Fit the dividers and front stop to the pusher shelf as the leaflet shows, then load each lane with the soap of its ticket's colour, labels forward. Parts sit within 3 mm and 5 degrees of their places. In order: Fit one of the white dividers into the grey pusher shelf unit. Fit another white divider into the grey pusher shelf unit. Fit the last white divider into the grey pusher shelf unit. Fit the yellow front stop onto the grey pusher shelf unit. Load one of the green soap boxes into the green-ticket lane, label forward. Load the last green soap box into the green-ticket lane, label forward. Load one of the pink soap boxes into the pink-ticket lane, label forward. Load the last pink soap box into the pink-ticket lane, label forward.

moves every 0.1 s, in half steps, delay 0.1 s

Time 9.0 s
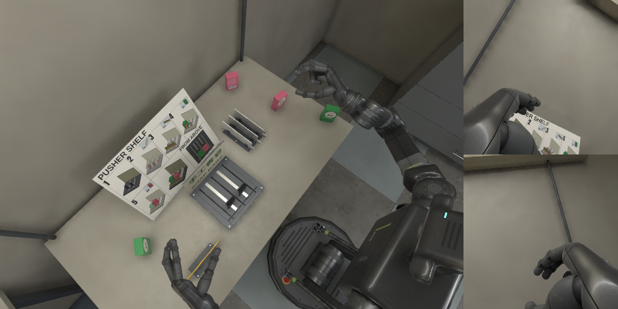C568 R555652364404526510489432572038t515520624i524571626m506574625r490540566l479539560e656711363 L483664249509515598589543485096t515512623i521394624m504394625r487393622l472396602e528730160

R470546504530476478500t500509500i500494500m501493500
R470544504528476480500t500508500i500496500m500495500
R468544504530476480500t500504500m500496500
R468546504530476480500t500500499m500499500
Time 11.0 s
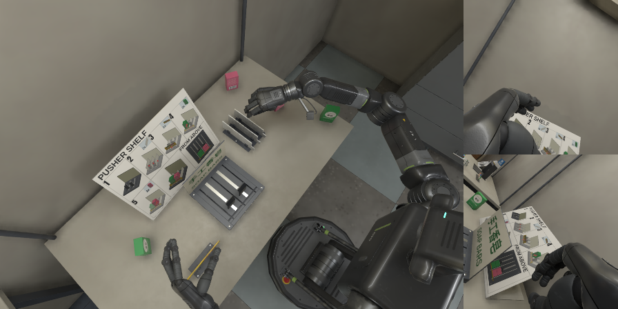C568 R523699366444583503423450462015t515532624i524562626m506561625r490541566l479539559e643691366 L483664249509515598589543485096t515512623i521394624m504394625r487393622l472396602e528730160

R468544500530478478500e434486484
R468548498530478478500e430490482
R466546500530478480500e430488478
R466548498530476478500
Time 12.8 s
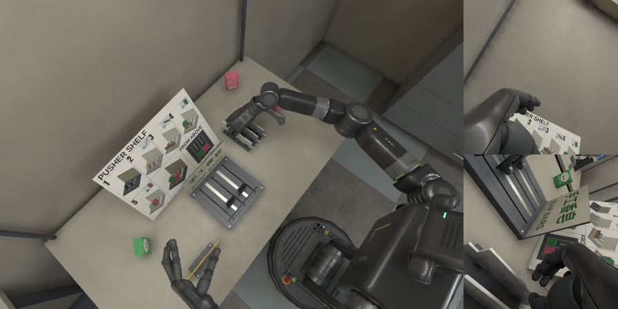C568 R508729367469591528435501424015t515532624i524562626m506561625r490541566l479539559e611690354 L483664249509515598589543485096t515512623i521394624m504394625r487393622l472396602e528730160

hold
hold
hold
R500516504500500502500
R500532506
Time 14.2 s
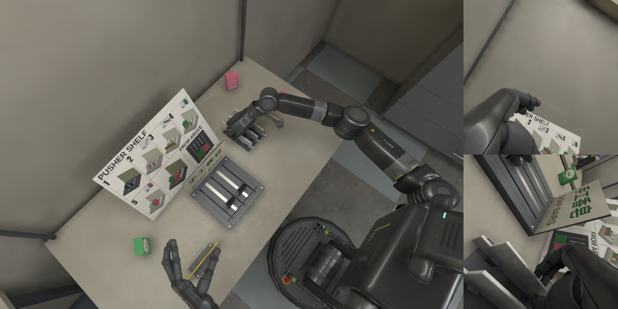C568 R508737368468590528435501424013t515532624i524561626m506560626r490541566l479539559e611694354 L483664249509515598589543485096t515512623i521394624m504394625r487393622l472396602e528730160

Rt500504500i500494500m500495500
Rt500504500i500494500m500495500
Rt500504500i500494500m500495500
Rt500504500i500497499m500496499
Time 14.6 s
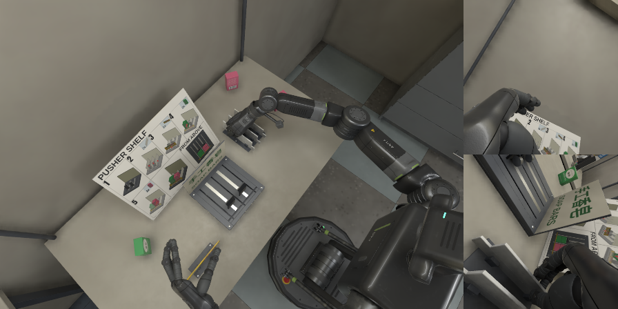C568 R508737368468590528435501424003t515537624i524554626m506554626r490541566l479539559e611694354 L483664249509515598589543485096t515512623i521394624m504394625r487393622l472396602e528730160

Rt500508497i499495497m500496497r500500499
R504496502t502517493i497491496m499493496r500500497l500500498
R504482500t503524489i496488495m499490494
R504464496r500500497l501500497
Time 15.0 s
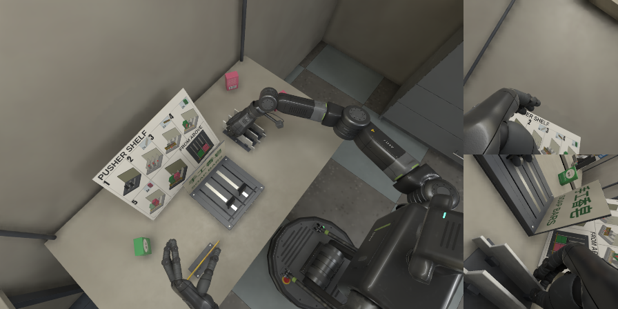C568 R508737368468591528435501424000t515538624i524553626m506553625r490541564l479539558e611694354 L483664249509515598589543485096t515512623i521394624m504394625r487393622l472396602e528730160

R512448474i497487494m500489494r500500497
R524440446l501501498
R536442416r500500497l500501498e548470530
R542450402e546472526
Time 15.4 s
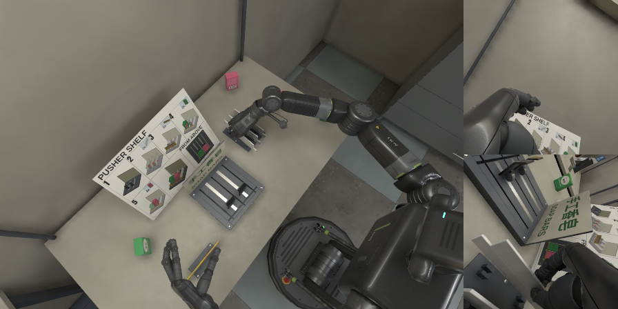C568 R511727361468590528435501424000t516539624i523553625m509552625r490541561l479540555e615690356 L483664249509515598589543485096t515512623i521394624m504394625r487393622l472396602e528730160

R542458394498500500500t502522491i497488495r500500497l500500498e540472520
R542460394e530474514
R542458392r500501497l500501498e522470510
R544458392e516468506
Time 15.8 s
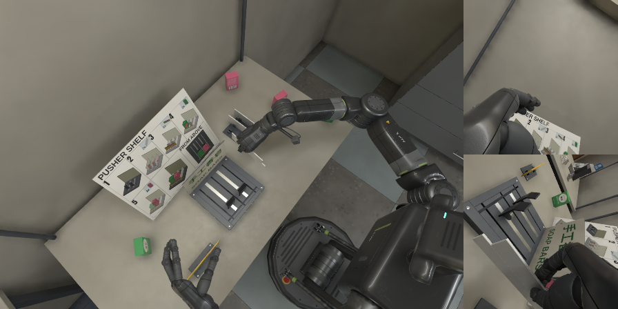C568 R518719341468590528435500424000t516539624i522553626m509552625r490540558l479540553e623685360 L483664249509515598589543485096t515512623i521394624m504394625r487393622l472396602e528730160

R540458392e504466500
R532458392r499501499l500501499e492466494
R512460390e466466482
R488464392e444468470
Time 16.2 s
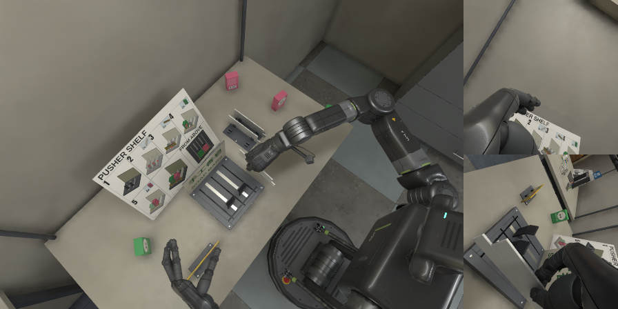C568 R525712321468590528435500424000t516539624i522553626m509552625r490542556l478542552e624678361 L483664249509515598589543485096t515512623i521394624m504394625r487393622l472396602e528730160

R452472402e420474454
R424478420e410480442
R402486440e406488432
R394492454e410496426
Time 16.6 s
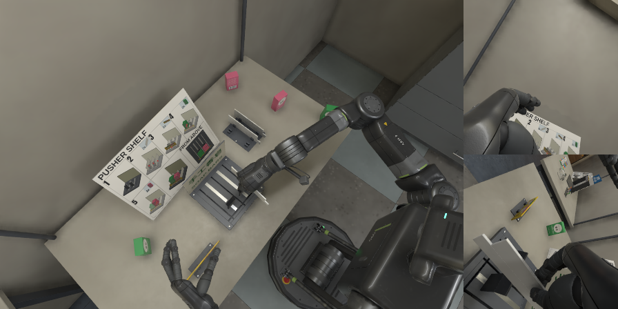C568 R515707303468591528435501424000t516539624i522553626m509552625r490542556l478542551e611673353 L482664249509515598589543485096t515512623i521394624m504394625r487393622l472396602e528730160

R388496465e412504418
R390500468i499488495m496488494r500501499e416508412
R410524476e432520424
R436556484502498502500e452532444
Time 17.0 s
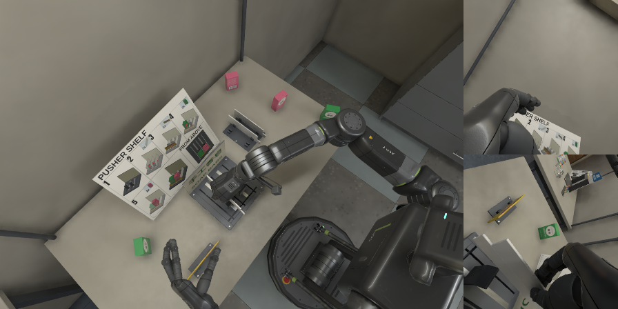C568 R493707296469591528435501424000t516539624i524553626m506552625r490542556l478542551e594673338 L482664249509515598589543485096t515512623i521394624m504394625r487393622l472396602e528730160

R464582494508500500500i497490496m501491495
R482590500514500500500
R492584502516500498500
R494568500514500498500
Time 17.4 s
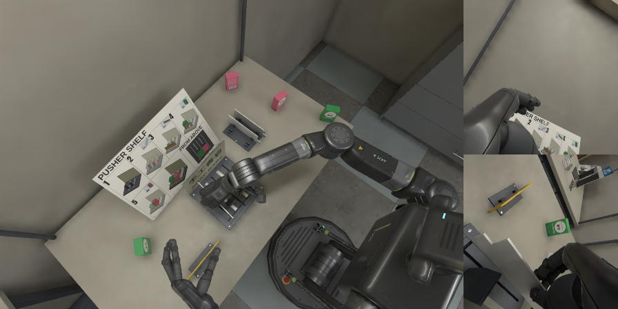C568 R486722295469589533435506424000t516539624i524553626m505552625r490543556l478542551e587679329 L483664249509515598589543485096t515512623i521394624m504394625r487393622l472396602e528730160

R498540500510500500500
hold
Rt500522490i497488495
hold
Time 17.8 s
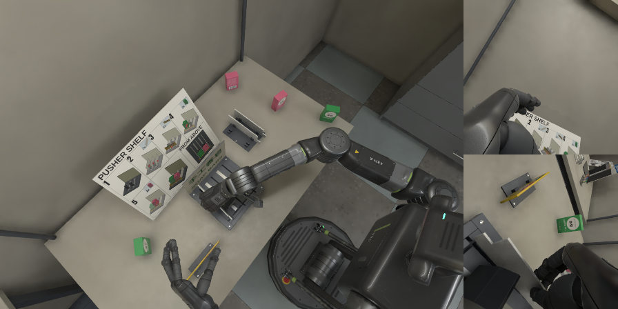C568 R485730295470588538435510425000t516539624i524553626m505552625r490543556l478542551e585683327 L483664249509515598589543485096t515512623i521394624m504394625r487393622l472396602e528730160

hold
R502500500498496500500
R500502500498488500500
R500506500496486500500
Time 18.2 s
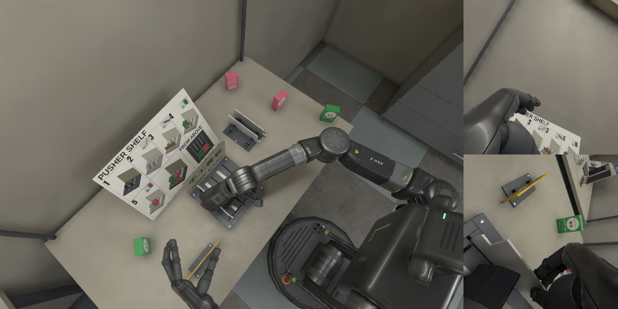C568 R485730295469588537436510424000t516539624i525553626m505553625r490543556l478542551e585683327 L483664249509515598589543485096t515512623i521394624m504394625r487393622l472396602e528730160

R500506500
R502508498
R498504496
R500504496498500504500
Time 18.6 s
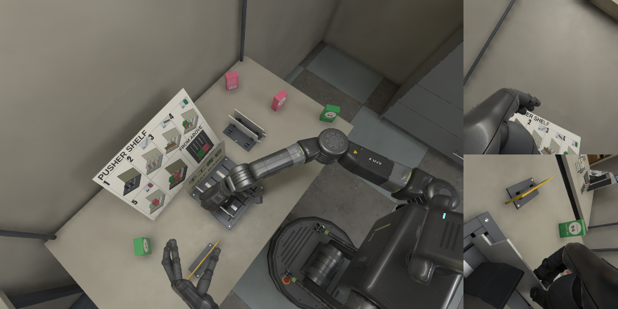C568 R485732294468588534440509420000t516539624i525553626m505553625r490543556l478542551e585686327 L483664249509515598589543485096t515512623i521394624m504394625r487393622l472396602e528730160

R506502502492498508500
R512502508486498510500
R514502508484498508500
R514504502486500504500
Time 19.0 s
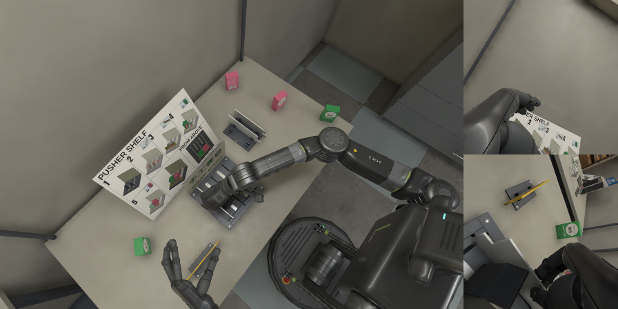C568 R485733295463589529441501419000t516540624i525553626m505553625r490543556l478542551e587688330 L483664249509515598589543485096t515512623i521394624m504394625r487393622l472396602e528730160

R510506500490500500500
R506508502492500498500
R502510504492498496500
R500512506492500496500
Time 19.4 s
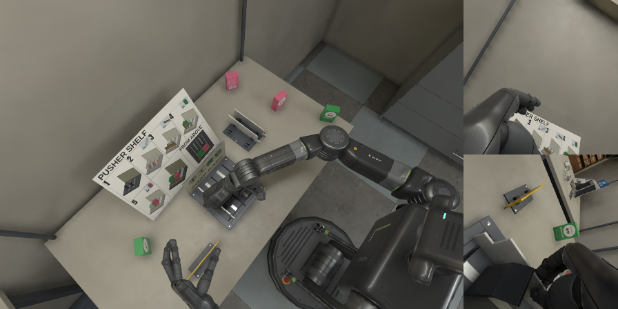C568 R486734295463590522441496419000t516540624i525553626m505553625r490543556l478542551e589691333 L483664249509515598589543485096t515512623i521394624m504394625r487393622l472396602e528730160

R500516506
R500508502
hold
R502506502t500521491i495487495m500489494
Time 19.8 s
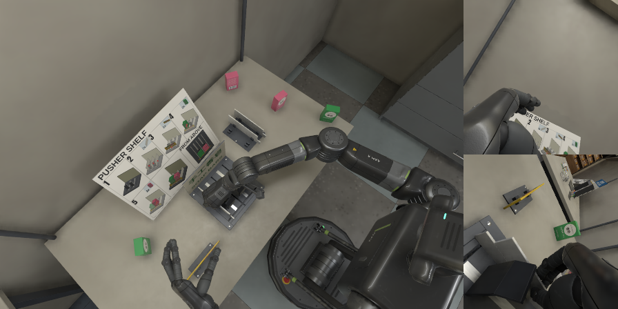C568 R486735295464591519441494420000t516540624i525553626m505553625r490543556l478542551e589693332 L483664249509515598589543485096t515512623i521394624m504394625r487393622l472396602e528730160

Re496496496
hold
R502506504
hold
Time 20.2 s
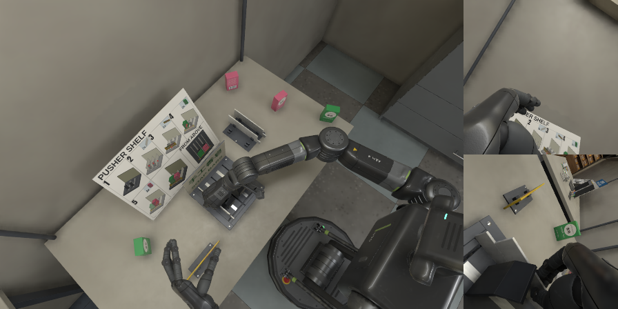C568 R486735295464591520441494420000t516540624i524553626m506553625r490543556l478542551e589692332 L483664249509515598589543485096t515512623i521394624m504394625r487393622l472396602e528730160

R502506504
R500506508498500502500
R500506510496498504500
R502508508500498506500
R502502506506500510500
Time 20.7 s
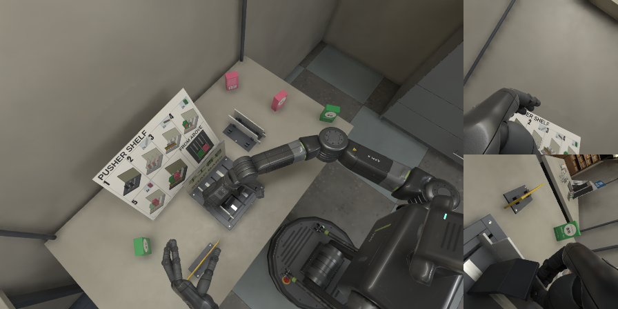C568 R486736295463591517442492419000t516540624i524553626m506553625r490543556l478542551e589693332 L483664249509515598589543485096t515512623i521394624m504394625r487393622l472396602e528730160

R504504502508500510500
R504506502506500508500
R504506502504500506500
R504508502
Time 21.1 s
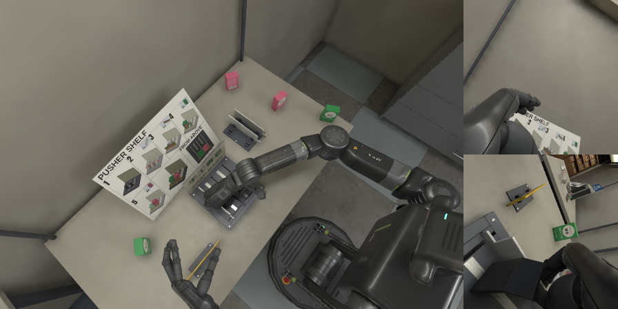C568 R486736295458588521442491419000t516540624i524553626m506553625r490543556l478542551e591694334 L483664249509515598589543485096t515512623i521394624m504394625r487393622l472396602e528730160

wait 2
R502508502t500515494i498490496m499493496
Rt500504499i499497499m500498499
Rt500499500i500501500m500501500
R504502504t500499500i500502500m500501500
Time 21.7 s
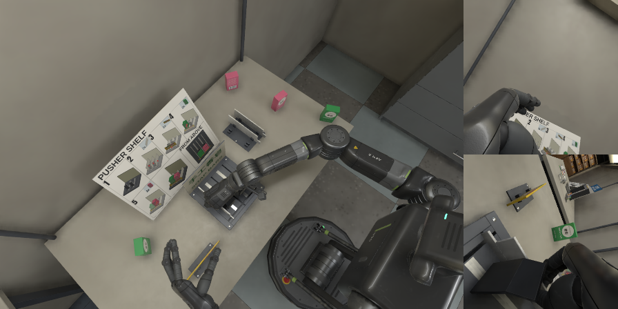C568 R486737295457588521442491419000t515539624i524553626m506553625r490543556l478542551e591694335 L483664249509515598589543485096t515512623i521394624m504394625r487393622l472396602e528730160

R506478504t500498500i500502500m500502500
R512446508502500500500t500498500i500502500m500502500
R534426522502502500500t500495500i499507500m500506500r500499502l500499501e518454530
R558424540502502498500i500507500r500499504l501498503e540452550
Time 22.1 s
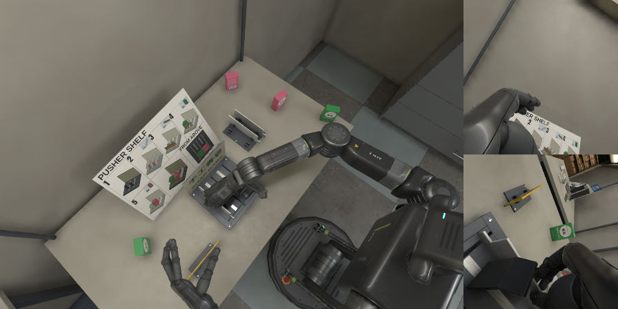C568 R487732296457588522442492419006t515536624i524557627m506556625r490543556l478542551e592692336 L482664249509515598589543485096t515512623i521394624m504394625r487393622l472396602e528730160

R574432558500502496500t500498500i500504498l501498506e556458562
R576440570500502496500i500501499r500499506l500499504e564468562
R572456582500504496500e566478558
R564468594502504496500i500499500r500500503l500500502
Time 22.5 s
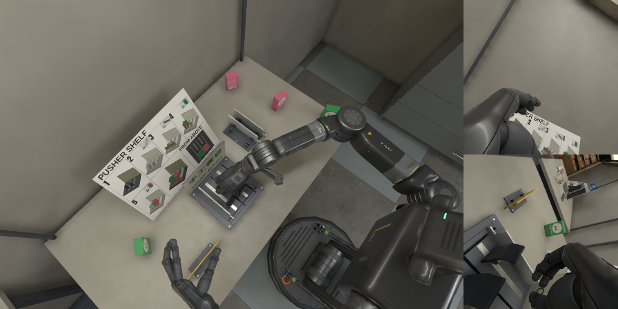C568 R500720307459588523441494420013t515533624i524562625m506560625r490541561l478540556e601684347 L483664249509515598589543485096t515512623i521394624m504394625r487393622l472396602e528730160

R554482604502504496500r500500502
R546490610502502496500t500499500r500500502
R542498610500502494500l501500501
R539500612500502496500r500500502l501500501e544506524
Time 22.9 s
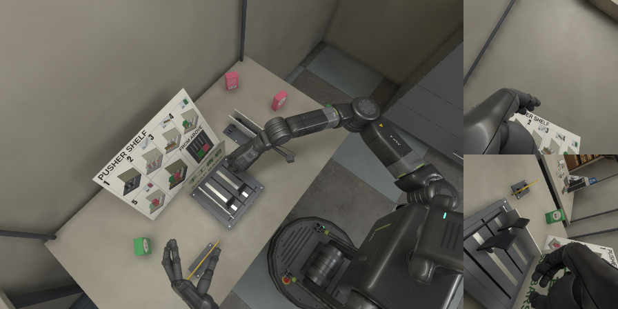C568 R510717327461589525439496421013t515533624i524561625m506560625r490541564l478540558e614683356 L483664249509515598589543485096t515512623i521394624m504394625r487393622l472396602e528730160

R535506614502504496500r500499501e538506520
R529512614502504496500l500499501e528508514
R519522612502502496500e512516506
R511530614502502496500e500516500
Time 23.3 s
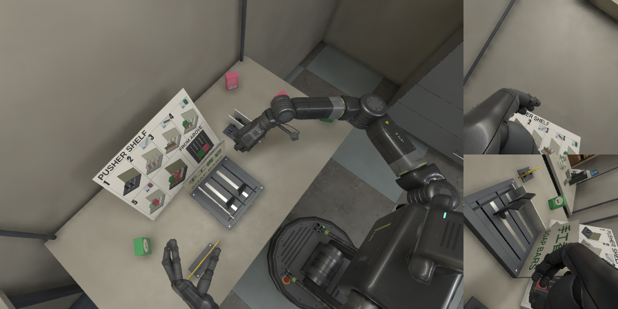C568 R516719348464590526437498422014t515532624i524561625m506560625r490540566l479539559e622685360 L483664249509515598589543485096t515512623i521394624m504394625r487393622l472396602e528730160

R501540612502502496500
R496546608502504496500
R496550588
R498556566502502498500
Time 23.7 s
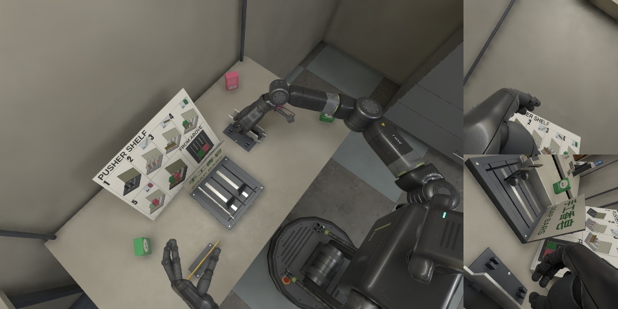C568 R515726369467590527436500423014t515532624i524561625m506560625r490540566l478539559e620689359 L483664249509515598589543485096t515512623i521394624m504394625r487393622l472396602e528730160

R500552536
R502546516
R502526504
hold
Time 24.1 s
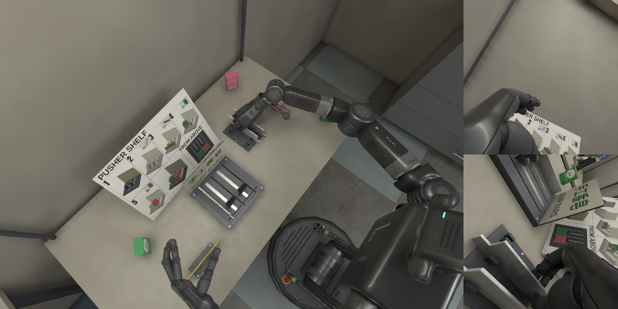C568 R515736376468591528436501423014t515532624i524561625m506560625r490540566l478539559e616693356 L483664249509515598589543485096t515512623i521394624m504394625r487393622l472396602e528730160

hold
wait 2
Rt500504500i500496500m500495500
hold
Ri500496500m500495500
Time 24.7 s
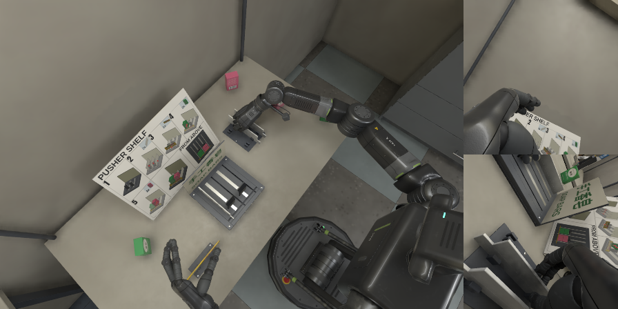C568 R515737376468590528436501423013t515533624i524561625m506560626r490540566l478539559e616694356 L483664249509515598589543485096t515512623i521394624m504394625r487393622l472396602e528730160

Rt500504500i500495500m500494499
hold
Rt500503500i500495500m500498500
Rt500501500i500499500
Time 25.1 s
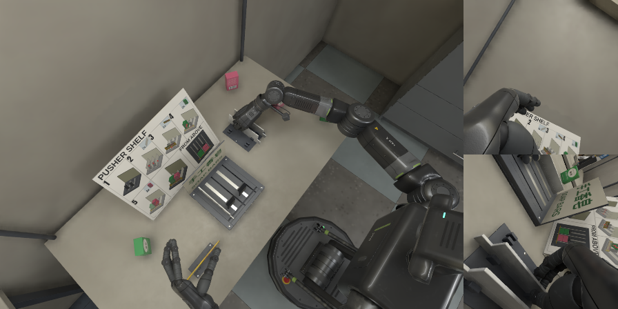C568 R515737375468590528436501423003t515537624i524555626m506554626r490540566l478539559e616694356 L483664249509515598589543485096t515512623i521394624m504394625r487393622l472396602e528730160

Rt501509497i499496498m500495497r500500499l501500499
Rt502518493i498492496m499491495r500500497l501500497
Rt503523490i497489495m499488493
Rr500500497
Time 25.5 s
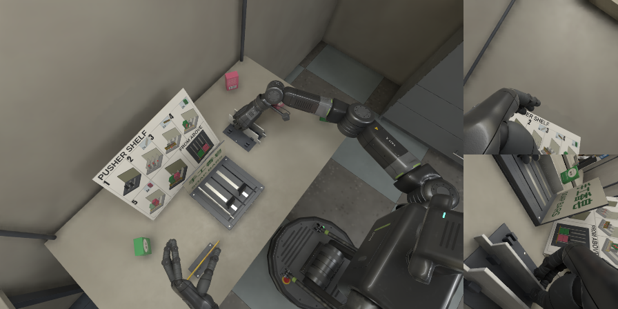C568 R515737376468590528436501423000t515539624i524554625m506553625r490540564l479539558e616694356 L483664249509515598589543485096t515512623i521394624m504394625r487393622l472396602e528730160

R504498500i497489496m499488494r500500497l501501497
R504490500t502521491
R504476500r500500497
R506454486i498489495r500501497l500500498
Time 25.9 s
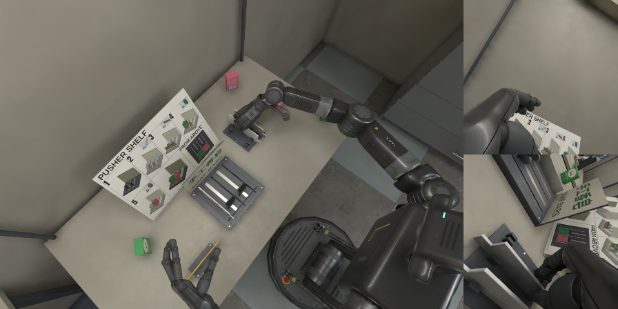C568 R515736375468590528436501423000t515539624i523554625m508553625r490540561l479540554e616694356 L483664249509515598589543485096t515512623i521394624m504394625r487393622l472396602e528730160

R512438460e526470514
R520432428e540464522
R526436406r500501498l500501498
R528444394
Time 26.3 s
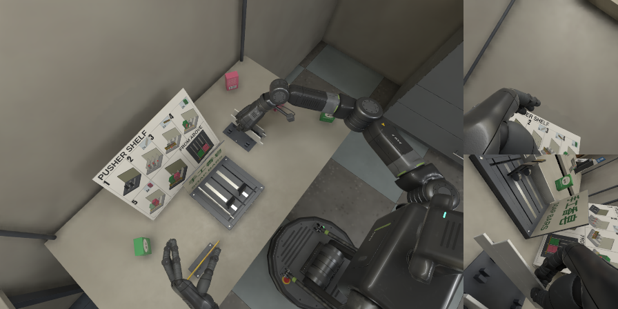C568 R517725367468590529436501423000t515539624i523553625m508553625r490540558l479540553e620689359 L483664249509515598589543485096t515512623i521394624m504394625r487393622l472396602e528730160

R528448390
R526446390i498490496r499501499l500501499
R523450388e508464502
R510452390e488460494
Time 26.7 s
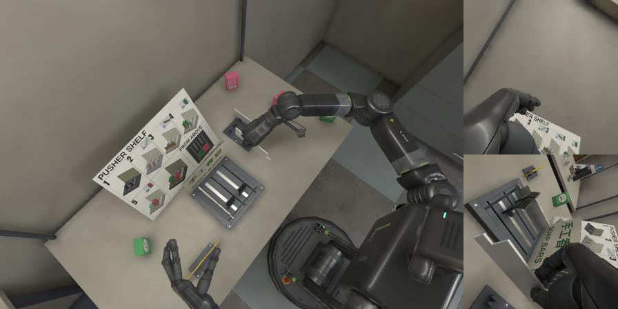C568 R522716346468590529436501423000t515539624i523553625m508553625r490542556l478541551e626684362 L483664249509515598589543485096t515512623i521394624m504394625r487393622l472396602e528730160

R489458388r500502499e464462482
R464466392e440470470
R440476400e418478456
R422488412e410484446
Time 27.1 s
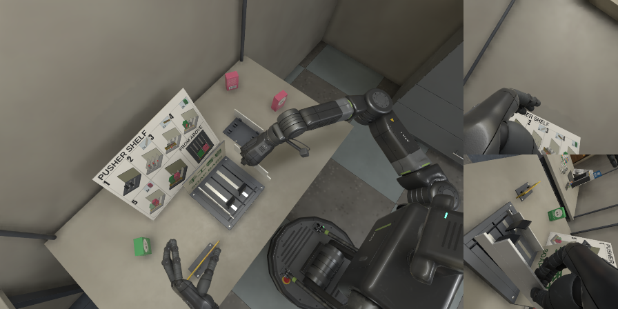C568 R518708325468590529436501423000t515539624i523553625m508553625r490543556l478542550e621677359 L483664249509515598589543485096t515512623i521394624m504394625r487393622l472396602e528730160

R412494420e402490434
R416508432e416498436
R432538446e434514446
R456568468504500500500
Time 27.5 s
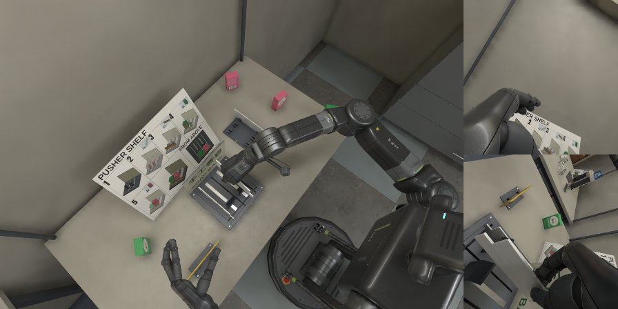C568 R502709310469591528436502423000t515539624i523553625m508553625r490543556l478542550e603674348 L482664249509515598589543485096t515512623i521394624m504394625r487393622l472396602e528730160

R476588486512500500500
R488590500516500498500
R494580502516500498500
R496556500510500498500
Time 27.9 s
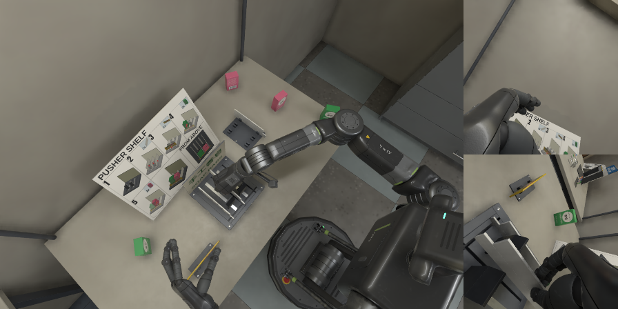C568 R497725308470589535436508424000t515539624i523553625m508553625r490543556l478542550e597680342 L483664249509515598589543485096t515512623i521394624m504394625r487393622l472396602e528730160

R500528500506500500500
hold
hold
hold
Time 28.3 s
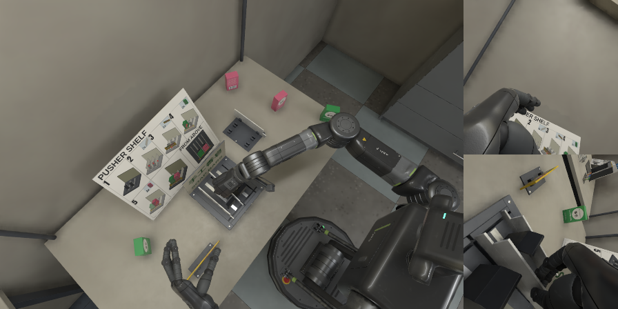C568 R496731308470588538436511424000t515539624i523553625m508553625r490543556l478542550e595683341 L483664249509515598589543485096t515512623i521394624m504394625r487393622l472396602e528730160

hold
R502498498504494496500i498490496m497488493
R502498498506490494500
R502502496504490494500
R502504500502496498500m502490495
